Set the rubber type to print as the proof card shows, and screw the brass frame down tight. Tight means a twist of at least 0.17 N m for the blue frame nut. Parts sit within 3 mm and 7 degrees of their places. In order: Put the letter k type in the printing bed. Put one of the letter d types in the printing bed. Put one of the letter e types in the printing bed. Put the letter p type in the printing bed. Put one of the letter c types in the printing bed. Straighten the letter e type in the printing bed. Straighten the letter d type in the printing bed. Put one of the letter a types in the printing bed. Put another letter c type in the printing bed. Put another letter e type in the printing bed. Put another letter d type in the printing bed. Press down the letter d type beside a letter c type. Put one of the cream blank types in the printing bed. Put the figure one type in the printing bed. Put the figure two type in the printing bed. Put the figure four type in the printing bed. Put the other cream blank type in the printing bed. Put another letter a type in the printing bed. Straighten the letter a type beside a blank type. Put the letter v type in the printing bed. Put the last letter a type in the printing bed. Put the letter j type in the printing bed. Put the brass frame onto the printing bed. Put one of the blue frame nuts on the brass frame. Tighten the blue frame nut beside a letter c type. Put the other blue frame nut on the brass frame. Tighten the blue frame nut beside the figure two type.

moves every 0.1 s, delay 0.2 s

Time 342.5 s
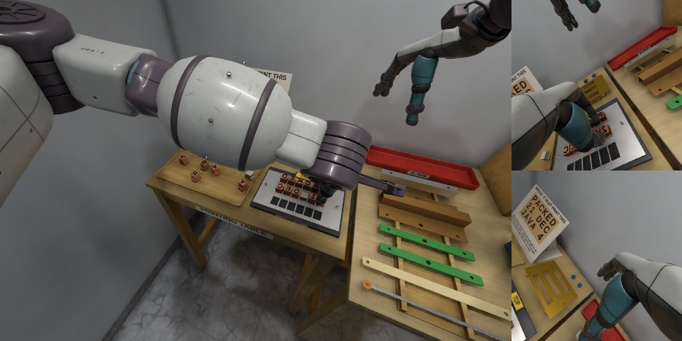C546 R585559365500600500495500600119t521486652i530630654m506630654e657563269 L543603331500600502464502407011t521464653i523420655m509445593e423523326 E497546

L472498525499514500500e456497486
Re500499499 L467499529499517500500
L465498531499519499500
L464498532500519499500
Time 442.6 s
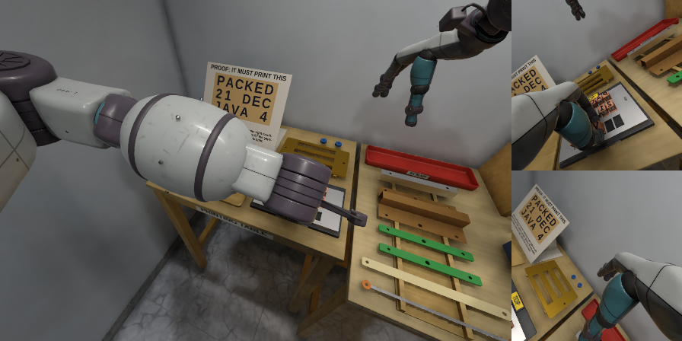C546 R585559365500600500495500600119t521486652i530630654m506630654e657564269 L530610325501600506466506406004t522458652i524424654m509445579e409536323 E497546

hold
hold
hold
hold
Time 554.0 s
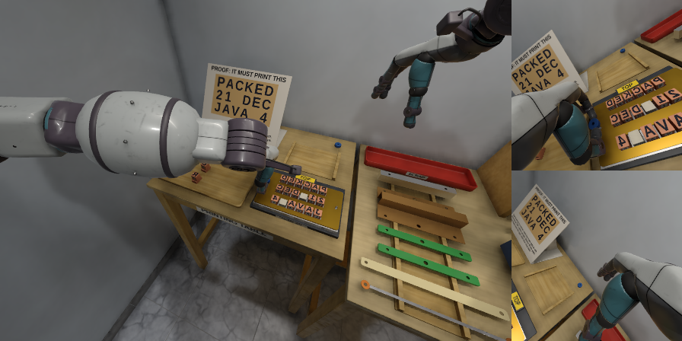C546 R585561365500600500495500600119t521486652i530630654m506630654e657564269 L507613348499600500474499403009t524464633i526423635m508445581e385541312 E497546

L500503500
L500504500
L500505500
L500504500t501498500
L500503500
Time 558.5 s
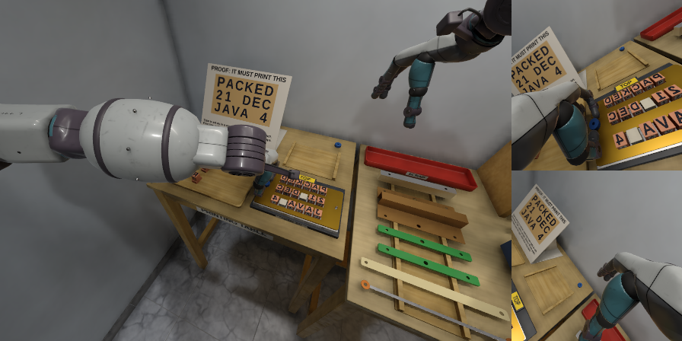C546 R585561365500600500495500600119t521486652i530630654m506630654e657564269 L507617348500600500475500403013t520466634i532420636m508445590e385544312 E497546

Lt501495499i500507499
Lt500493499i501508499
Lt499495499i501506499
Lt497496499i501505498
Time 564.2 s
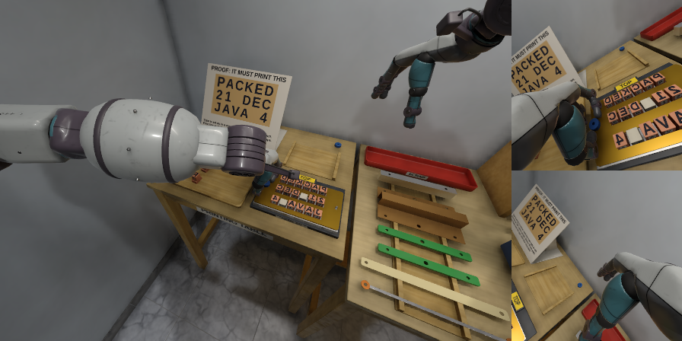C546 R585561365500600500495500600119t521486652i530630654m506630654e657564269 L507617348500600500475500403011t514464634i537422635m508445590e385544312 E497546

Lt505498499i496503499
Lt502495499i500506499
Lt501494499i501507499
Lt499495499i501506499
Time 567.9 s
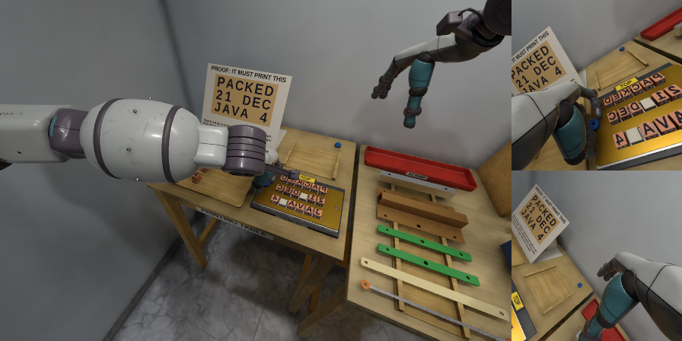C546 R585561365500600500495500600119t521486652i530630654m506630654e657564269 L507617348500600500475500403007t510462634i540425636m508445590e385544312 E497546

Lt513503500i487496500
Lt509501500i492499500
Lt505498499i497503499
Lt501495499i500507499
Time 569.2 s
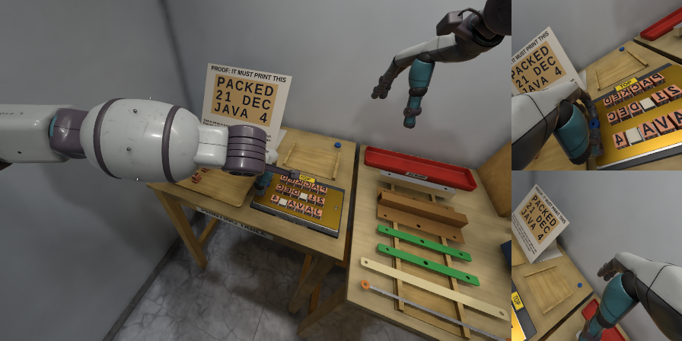C546 R585561365500600500495500600119t521486652i530630654m506630654e657564269 L507617348500600500475500403008t520463634i531425636m508445590e385544312 E497546

Lt498493499
Lt497500500i503499500
Lt496503500i504496500
Lt497503500i502495500
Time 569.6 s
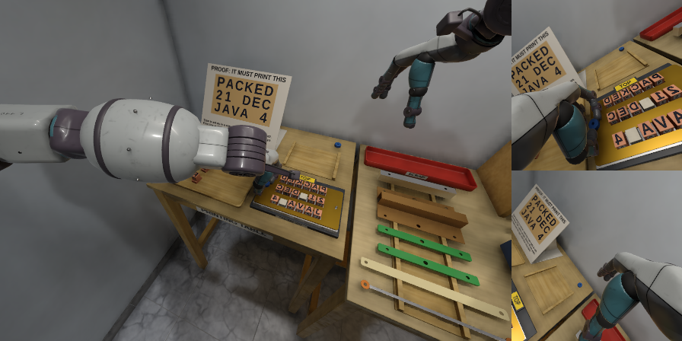C546 R585561365500600500495500600119t521486652i530630654m506630654e657564269 L507617347500600500474500403003t514460633i537429635m508445590e385544312 E497546

Lt503503500i497495500
Lt510504500i491494500
Lt514504500i488495500
Lt511502500i490498500
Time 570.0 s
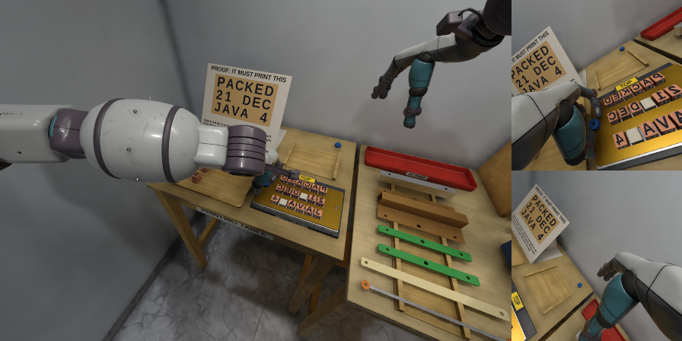C546 R585561365500600500495500600119t521486652i530630654m506630654e657564268 L507617348500600500475500403009t511463634i539424635m508445590e385544312 E497546

Lt506499499i495502499
Lt502496499i499506499
Lt501494499i501508499
Lt499494499i501507499
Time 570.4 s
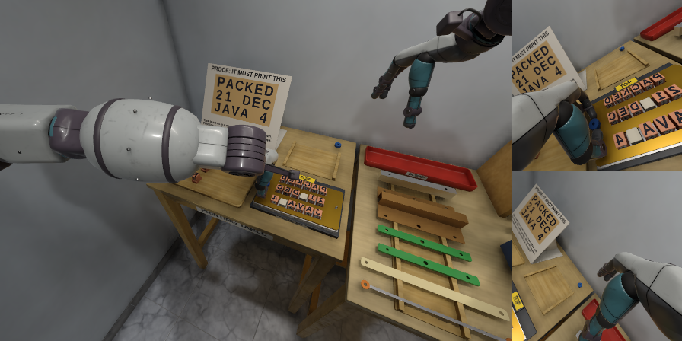C546 R585561365500600500495500600119t521486652i530630654m506630654e657564269 L507617348500600500475500403013t526466633i526420635m508445590e385544312 E497546

hold
Lt497495499i502505498
Lt496495499i504505498
Lt495494498i505506498
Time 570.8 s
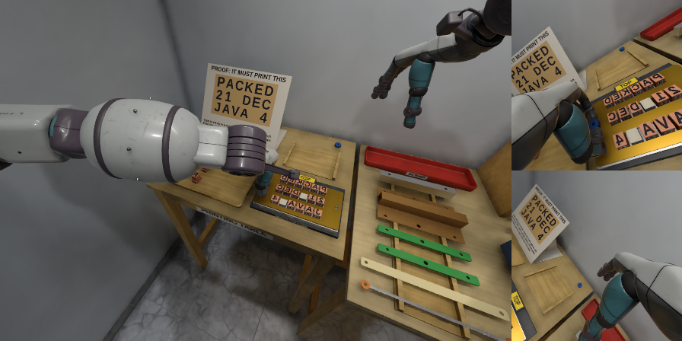C546 R585561365500600500495500600119t521486652i530630654m506630654e657564269 L507617348500600500475500403009t526464633i527424635m508445590e385544312 E497546

Lt494494498i505507498
Lt495493498i504507498
Lt496493498i503507498
Lt497493498
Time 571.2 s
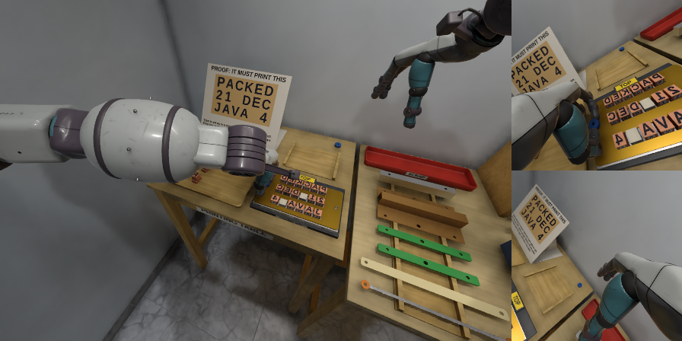C546 R585561365500600500495500600119t521486652i530630654m506630654e657564269 L507617348500600500475500403007t518462633i534426635m508445590e385544312 E497546

Lt496498500i502501500
Lt496501500i504497500
Lt496503500
Lt501503500i500495500
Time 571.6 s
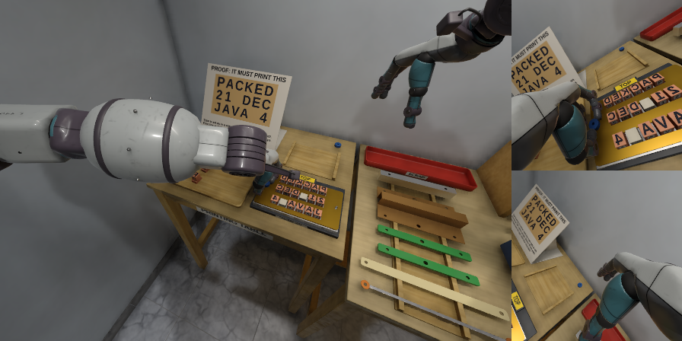C546 R585561365500600500495500600119t521486652i530630654m506630654e657564269 L507617348500600500475500403004t513461633i538428635m508445590e385544312 E497546

Lt507504500i493494500
Lt513504500i488495500
Lt513503500i488497500
Lt509500500i493500500
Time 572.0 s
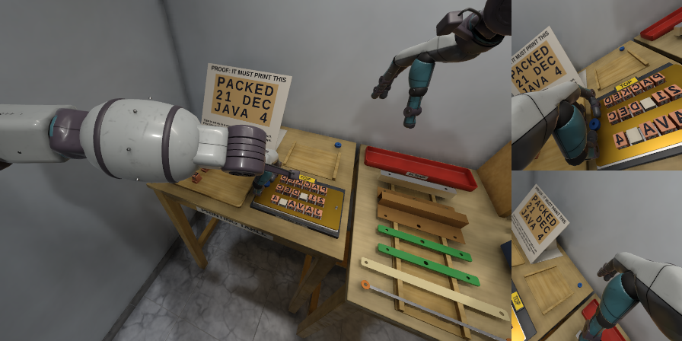C546 R585561365500600500495500600119t521486652i530630654m506630654e657564269 L507617348500600500475500403011t516465633i536421635m508445590e385544312 E497546

Lt504497499i498504499
Lt501494499i501507499
Lt499494499i501508499
Lt498496499
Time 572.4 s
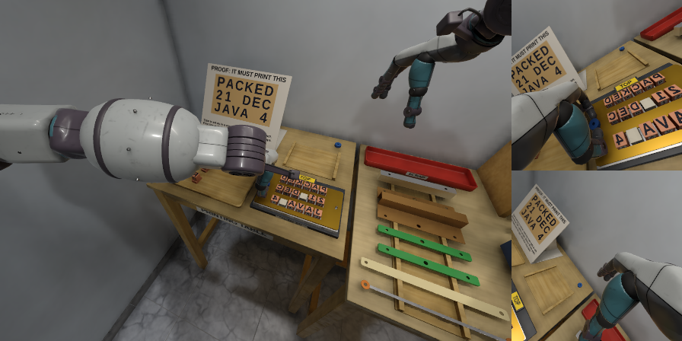C546 R585561365500600500495500600119t521486652i530630654m506630654e657564269 L507617348500600500475500403011t527465633i527422635m508445590e385544312 E497546

Lt497496499i501505498
Lt496495499i503505498
Lt495495499i504506498
Lt495494498i505506498
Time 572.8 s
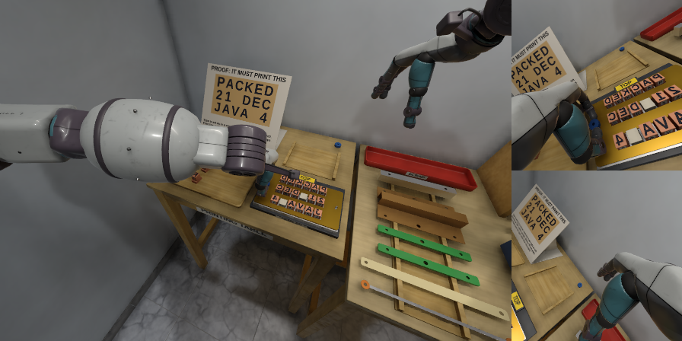C546 R585561365500600500495500600119t521486652i530630654m506630654e657564269 L507617348500600500475500403009t525463634i527424635m508445590e385544312 E497546

Lt495493498i505507498
Lt496493498i504507498
Lt496492499i502507498
Lt496498500i502502500
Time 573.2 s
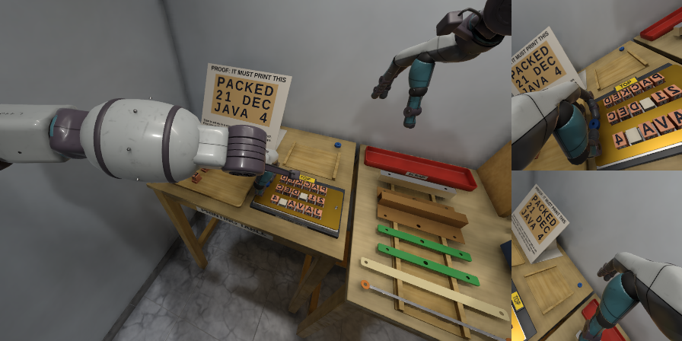C546 R585561365500600500495500600119t521486652i530630654m506630654e657564269 L507617348500600500475500403006t517462633i535426635m508445590e385544312 E497546

Lt496500500i503499500
Lt496503500i504496500
Lt499503500i501496500
Lt505504500i496495500
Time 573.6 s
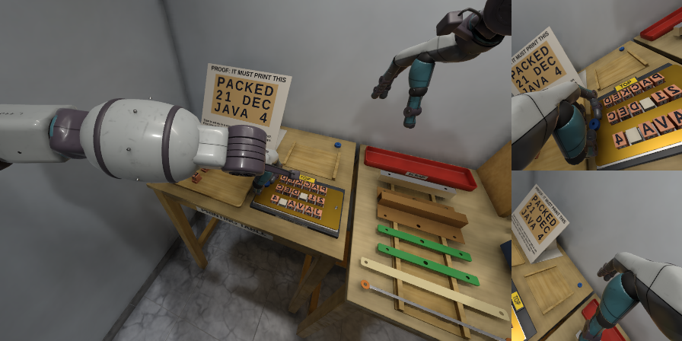C546 R585561365500600500495500600119t521486652i530630654m506630654e657564269 L507617348500600500475500403005t511461634i539427635m508445590e385544312 E497546

Lt512504500i490495500
Lt514503500i487496500
Lt510501500
Lt505498499i496502499
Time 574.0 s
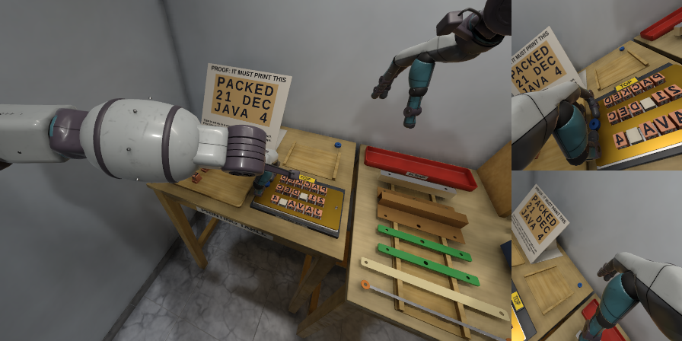C546 R585561365500600500495500600119t521486652i530630654m506630654e657564269 L507617348500600500475500403013t519466634i533421636m508445590e385544312 E497546

Lt502495499i500506499
Lt500494499i501508499
Lt499495499i501506499
Lt498496499
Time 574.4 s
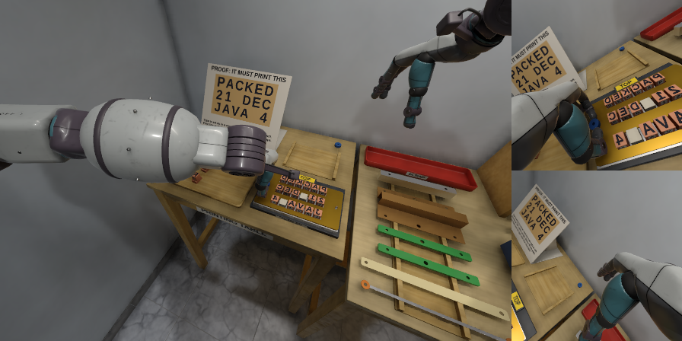C546 R585561365500600500495500600119t521486652i530630654m506630654e657564269 L507617348500600500475500403010t527464633i526423635m508445590e385544312 E497546

Lt497496499i502505498
Lt496495499i504505498
Lt494494498i505506498
Lt494493498i505507498
Lt495493498i504507498
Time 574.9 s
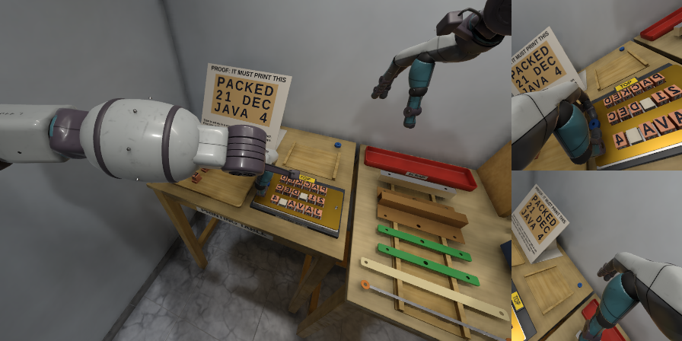C546 R585561365500600500495500600119t521486652i530630654m506630654e657564269 L507617348500600500475500403009t523463634i529424636m508445590e385544312 E497546

Lt496492499i503507498
hold
Lt497499500i503500500
Lt496502500i504497500
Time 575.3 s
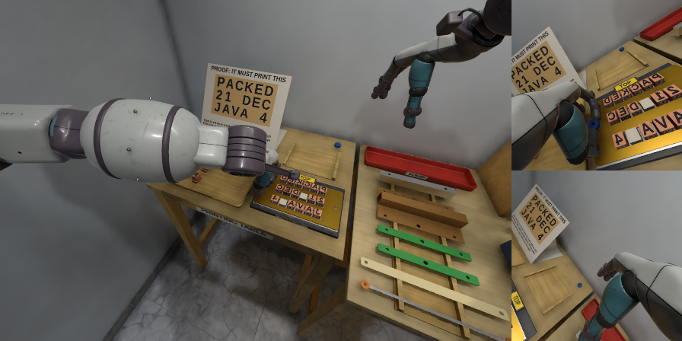C546 R585561365500600500495500600119t521486652i530630654m506630654e657564269 L507617348500600500474500403004t515461633i536428635m508445590e385544312 E497546

Lt497503500i503496500
Lt501503499i498495500
Lt509504499i492494500
Lt514504500i488495500
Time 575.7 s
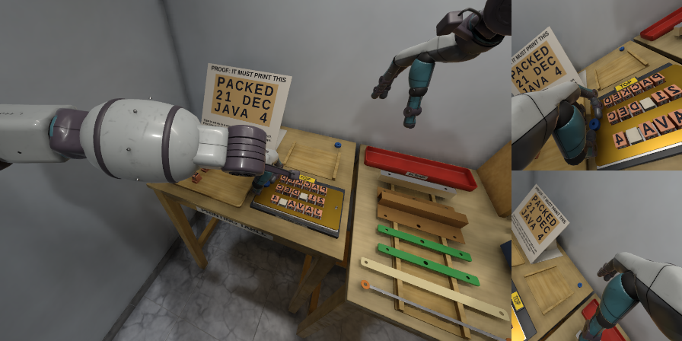C546 R585561365500600500495500600119t521486652i530630654m506630654e657564269 L507617348500600500475500403006t511462634i540426635m508445590e385544312 E497546

Lt512503500i489497500
Lt507500500i494501500
Lt502497499i498505499
Lt501494499i501508499
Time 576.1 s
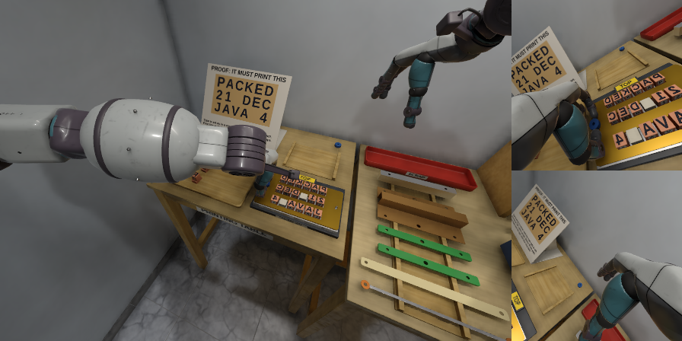C546 R585561365500600500495500600119t521486652i530630654m506630654e657564269 L507617348500600500475500403014t524466633i528420635m508445590e385544312 E497546

Lt499494499i501507499
hold
Lt498495499i501505498
hold
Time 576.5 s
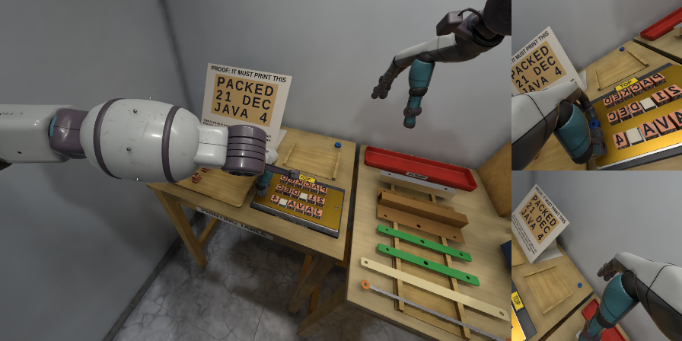C546 R585561365500600500495500600119t521486652i530630654m506630654e657564269 L507617348500600500475500403009t526464633i527424636m508445590e385544312 E497546

Lt497495499i502505498
Lt497495499i503505498
Lt496495499i503506498
Lt497495498i503506498
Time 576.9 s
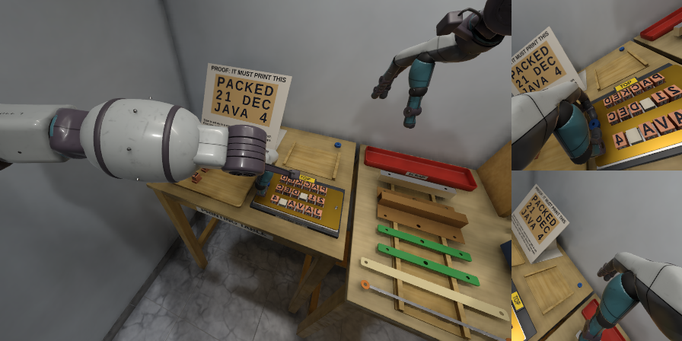C546 R585561365500600500495500600119t521486652i530630654m506630654e657564269 L507617348500600500475500403009t524463634i528424636m508445590e385544312 E497546

hold
Lt498500500i502500500
Lt498502500i502497500
Lt498503500i502496500
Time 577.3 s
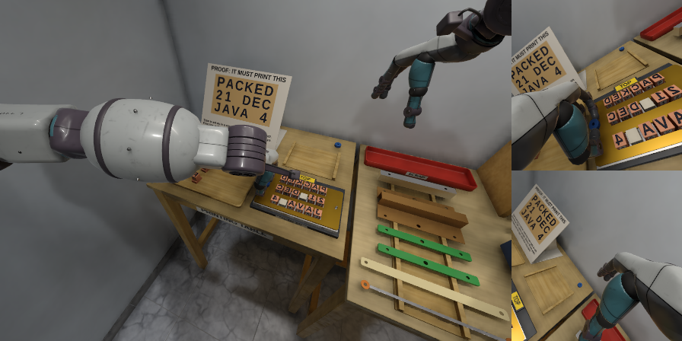C546 R585561365500600500495500600119t521486652i530630654m506630654e657564269 L507617348500600500475500403008t520463634i532425636m508445590e385544312 E497546

Lt500502499i500497499
Lt503502500i496497500
Lt506501500i494498500
Lt507501500i494499500
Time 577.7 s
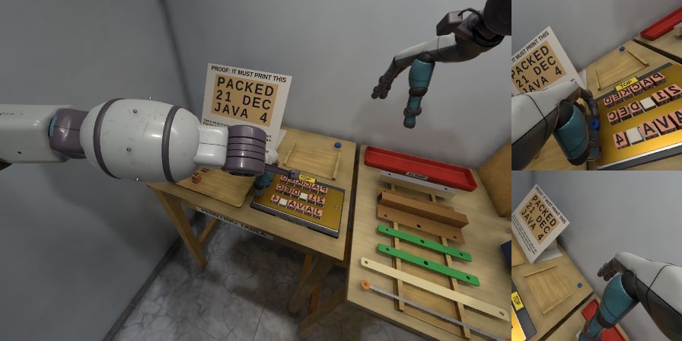C546 R585561365500600500495500600119t521486652i530630654m506630654e657564269 L507617348500600500475500403012t519466633i533421635m508445590e385544312 E497546

Lt505500500i496501500
Lt502497499i499504499
Lt501495499i501507499
Lt500493499i501507499
